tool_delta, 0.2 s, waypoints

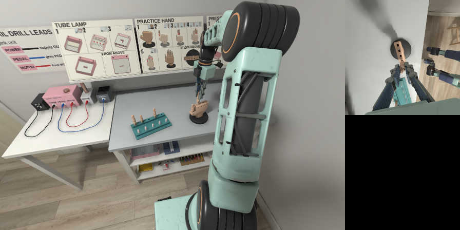R 152 454 598, 0 100 0, 49 0 -87, 17. Camera 662, 0 72 69, 100 0 0

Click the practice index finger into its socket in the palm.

R500500512500500500483
